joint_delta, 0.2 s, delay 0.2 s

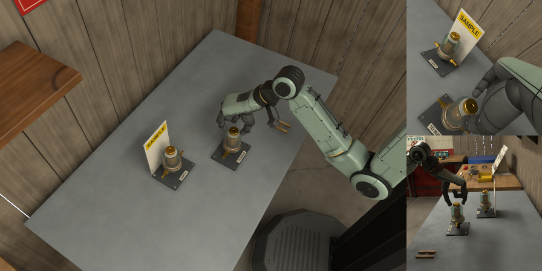R joints 23 -5 129 13 -89 -18, 484 -106 142, 0 -1 -100, 100 -2 0, 25, tips 19 26 148, 20 87 150, 8 52 89, -13 48 79. Torso joints 766. Camera 414 503 974, 16 -55 -82, -96 -27 0

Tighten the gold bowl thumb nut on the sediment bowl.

R506503497514495486497t500504500i500497500m500499500r500500500
